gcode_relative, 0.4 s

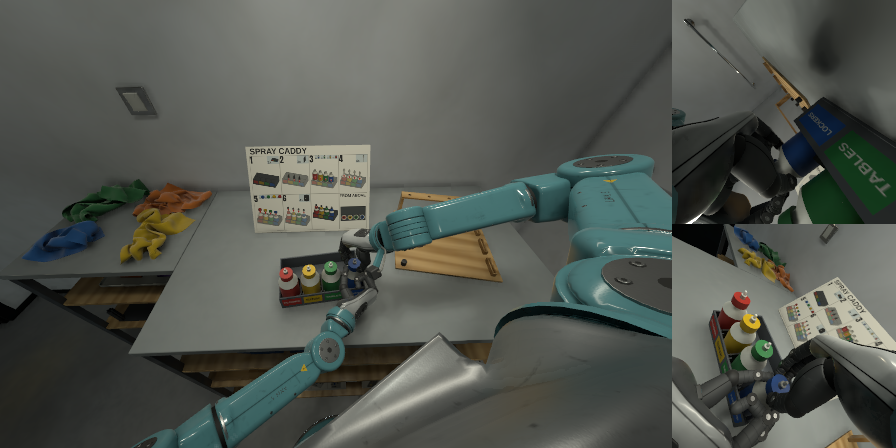R 381 -268 131, -1 0 -100, 99 16 -1, 23, tips 16 27 124, 24 65 126, 6 66 126. L 379 -270 99, 91 -40 -7, 40 92 -1, 17, tips 7 -25 123, 14 -70 125, 6 -45 63. Base. Head -32 45. Camera 114 -42 616, 60 -38 -70, -54 -84 0

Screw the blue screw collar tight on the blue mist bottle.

T1 G91 G1 X0.9 Y-1.2 Z1.0 A-0.1 B-0.6 C-43.8 S8.6
T1 M100 (thumb) -1.4 -0.5 0.1
T2 G91 G1 X0.0 Y0.0 Z0.0 A0.0 B0.0 C0.0 S2.3
